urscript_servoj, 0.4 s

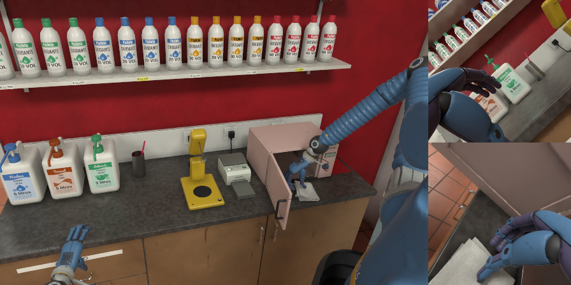R joints 0 116 -48 117 -42 15 124, 380 -667 911, -15 -9 -98, 84 51 -17, 41, tips 15 13 144, 23 69 142, 6 70 142, -10 70 137. L joints 40 20 -26 66 109 -45 -76, 938 119 926, 42 -64 -65, -35 54 -76, 116, tips 15 27 139, 23 -111 142, 6 -111 142, -10 -112 137. Torso joints 475. Camera 176 569 1821, 42 -76 -50, -87 -49 3
servoj([-0.0047, 2.0286, -0.8355, 2.0364, -0.7390, 0.2605, 2.1602]) # right
rq_move(165) # right
set_thumb([0.015, 0.013, 0.144]) # right
set_index([0.023, 0.069, 0.142]) # right
set_middle([0.006, 0.070, 0.142]) # right
set_ring([-0.010, 0.070, 0.137]) # right
servoj([0.7000, 0.3514, -0.4485, 1.1492, 1.9083, -0.7809, -1.3305]) # left
rq_move(0) # left
set_thumb([0.015, 0.027, 0.139]) # left
set_index([0.023, -0.111, 0.142]) # left
set_middle([0.006, -0.111, 0.142]) # left
set_ring([-0.010, -0.112, 0.137]) # left
set_torso([0.475])

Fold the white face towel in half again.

servoj([0.0676, 2.0295, -0.9028, 2.0567, -0.7102, 0.2188, 2.1454]) # right
rq_move(143) # right
set_thumb([0.015, 0.006, 0.143]) # right
set_index([0.023, 0.076, 0.142]) # right
set_middle([0.006, 0.077, 0.142]) # right
set_ring([-0.010, 0.077, 0.137]) # right
servoj([0.6992, 0.3525, -0.4488, 1.1522, 1.9075, -0.7797, -1.3289]) # left
